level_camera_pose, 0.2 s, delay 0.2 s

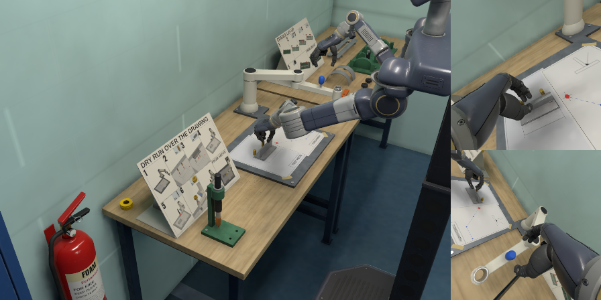R 456 869 2010, -1 100 0, -100 -1 2, 62, tips 15 8 124, 24 83 125, 6 86 125, -10 40 66, -21 39 60. L 172 1078 1688, 7 98 16, 85 2 -53, 9, tips 14 -35 124, 23 -58 125, 6 -58 125, -10 -43 56, -22 -41 51. Base. Camera 1161, 0 56 83, 100 0 0
R614717752499600500400499502062t500500500i500500500m500500500r500500500l500500500 L543770672507598516585502447009t500500500i500500500m500500500r500500500l500500500 B500500500

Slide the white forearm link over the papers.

R614731752500600500400500502043t500510500i500492500m500489500 L542758655505599511585501447037t501514500i500486500m500486500r500504507l501502506
